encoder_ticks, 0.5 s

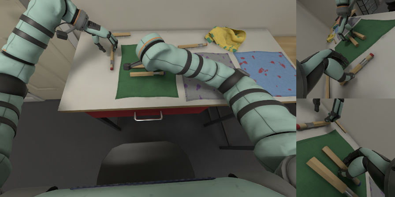R joints 71 30 -50 115 76 -134 123, 519 -21 866, 7 0 -100, 100 -1 7, 14, tips 13 25 104, 17 52 105, 3 52 105. L joints 71 46 -31 79 127 -101 -17, 589 141 895, 0 -7 -100, -5 100 -7, 30, tips 13 -18 104, 18 -60 105, 3 -60 105. Torso joints 156. Base. Head -3 52. Camera 190 -4 1243, 41 -4 -91, -6 -100 1
2860,2386,1476,3354,2915,526,3451,14,13,25,104,17,52,105,3,52,105,2851,2570,1697,2948,3494,899,1850,30,13,-18,104,18,-60,105,3,-60,105,156,0,0,2048,2010,2636

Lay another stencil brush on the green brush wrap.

2860,2386,1476,3354,2915,526,3451,20,13,21,105,18,55,105,3,54,105,2851,2570,1697,2948,3494,899,1850,30,13,-18,104,18,-60,105,3,-60,105,156,0,0,2048,2010,2636
